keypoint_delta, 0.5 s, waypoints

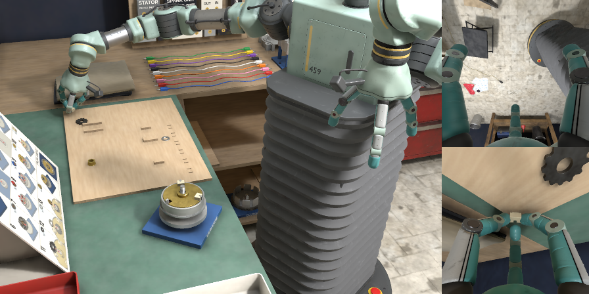R -486 793 1462, -34 93 15, -77 -19 -60, 13, tips 0 -17 146, 14 9 147, -9 5 145. L 286 468 771, 0 100 0, -73 0 68, 142, tips 0 82 147, 71 -41 147, -71 -41 147. Base. Camera 1601, 1 54 84, 100 -2 0

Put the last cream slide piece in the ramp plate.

R500475500490498492509503508t500503498i497496498m500500500 L500500500500500500500500500 B500500500
